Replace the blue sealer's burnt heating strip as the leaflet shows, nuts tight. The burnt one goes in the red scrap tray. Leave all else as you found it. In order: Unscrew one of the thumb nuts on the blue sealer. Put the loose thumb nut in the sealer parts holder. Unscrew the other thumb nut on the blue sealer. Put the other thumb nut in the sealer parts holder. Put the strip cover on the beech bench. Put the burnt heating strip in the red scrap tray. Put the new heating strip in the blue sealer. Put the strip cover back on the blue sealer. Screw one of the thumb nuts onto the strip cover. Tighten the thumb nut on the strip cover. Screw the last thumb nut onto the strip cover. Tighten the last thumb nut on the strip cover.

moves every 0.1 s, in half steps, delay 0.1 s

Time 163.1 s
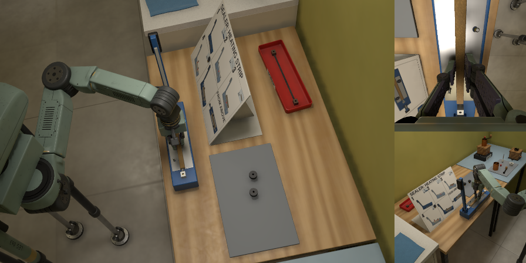C560 R439819423500600500401500483015e354763453

hold
hold
hold
hold
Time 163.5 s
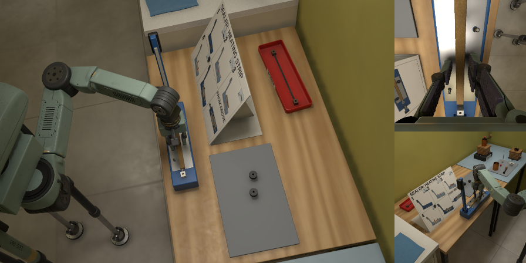C560 R439819423500600500401500483033e354763453

hold
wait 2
R499494501
R499486501
R500474500500496500500
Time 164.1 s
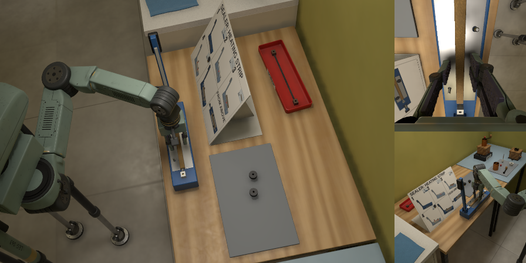C560 R439819423500600500401500483035e354763453

R504470499500490500500
R516474493500478500500
R527480485500466500500
R534488481500462500500
